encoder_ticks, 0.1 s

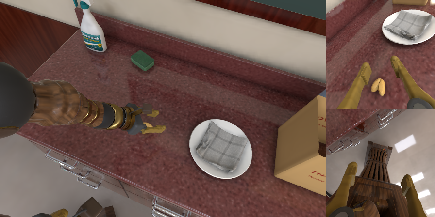R joints 154 2 58 113 -29 -57 71, 299 18 1143, 0 -1 -100, 0 -100 1, 100. L joints 126 -12 -17 112 158 -41 32, 584 275 975, 78 -2 -62, -3 -100 0, 46. Torso joints 444. Camera 444 -20 1574, 25 47 -85, 92 -39 6
3803,2072,2707,3338,1722,1398,2860,100,3476,1913,1855,3322,3850,1577,2410,46,444

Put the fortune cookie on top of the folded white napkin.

3803,2073,2707,3339,1721,1399,2859,100,3425,1935,1833,3354,3862,1492,2379,61,444
